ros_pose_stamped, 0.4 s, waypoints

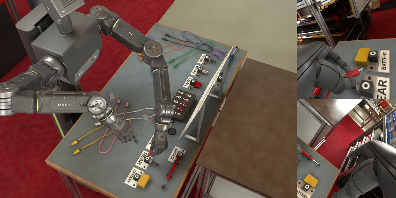R 497 -276 327, 0 0 -100, 100 0 0, 61, tips 13 -11 103, 13 89 104, 5 37 63, -9 34 56, -18 32 50. L 548 -168 78, -23 -36 -91, -62 77 -14, 2, tips 13 -29 103, 13 -52 104, 6 -37 56, -8 -35 50, -18 -34 45. Base. Camera 908 -805 1381, -31 54 -78, 88 46 -3
right_pose: {position: {x: 0.4974, y: -0.2756, z: 0.3270}, orientation: {x: -0.707, y: -0.707, z: 0.000, w: 0.001}}
right_gripper: {position: 0.0608}
right_thumb: {thumb_x: 0.0127, thumb_y: -0.0106, thumb_z: 0.1032}
right_index: {index_x: 0.0130, index_y: 0.0888, index_z: 0.1039}
right_middle: {middle_x: 0.0048, middle_y: 0.0368, middle_z: 0.0626}
right_ring: {ring_x: -0.0086, ring_y: 0.0339, ring_z: 0.0556}
right_little: {little_x: -0.0181, little_y: 0.0324, little_z: 0.0498}
left_pose: {position: {x: 0.5478, y: -0.1682, z: 0.0775}, orientation: {x: 0.313, y: -0.925, z: 0.135, w: 0.170}}
left_gripper: {position: 0.0024}
left_thumb: {thumb_x: 0.0132, thumb_y: -0.0294, thumb_z: 0.1033}
left_index: {index_x: 0.0130, index_y: -0.0517, index_z: 0.1044}
left_middle: {middle_x: 0.0057, middle_y: -0.0369, middle_z: 0.0562}
left_ring: {ring_x: -0.0080, ring_y: -0.0349, ring_z: 0.0497}
left_little: {little_x: -0.0183, little_y: -0.0341, little_z: 0.0450}
base: {forward: 0.0000, left: 0.0000, turn_left: 0.000}

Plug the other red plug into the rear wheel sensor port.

right_pose: {position: {x: 0.4971, y: -0.2754, z: 0.3269}, orientation: {x: -0.707, y: -0.707, z: 0.000, w: 0.001}}
right_gripper: {position: 0.0607}
right_thumb: {thumb_x: 0.0125, thumb_y: -0.0103, thumb_z: 0.1033}
right_index: {index_x: 0.0138, index_y: 0.0890, index_z: 0.1043}
right_middle: {middle_x: 0.0047, middle_y: 0.0362, middle_z: 0.0630}
right_ring: {ring_x: -0.0087, ring_y: 0.0339, ring_z: 0.0560}
right_little: {little_x: -0.0179, little_y: 0.0324, little_z: 0.0497}
left_pose: {position: {x: 0.5416, y: -0.1692, z: 0.0835}, orientation: {x: 0.225, y: -0.970, z: 0.073, w: 0.058}}
left_gripper: {position: 0.0002}
left_thumb: {thumb_x: 0.0135, thumb_y: -0.0323, thumb_z: 0.1031}
left_index: {index_x: 0.0140, index_y: -0.0481, index_z: 0.1044}
left_middle: {middle_x: 0.0057, middle_y: -0.0370, middle_z: 0.0564}
left_little: {little_x: -0.0181, little_y: -0.0342, little_z: 0.0451}
base: {forward: -0.0001, left: 0.0002, turn_left: 0.000}
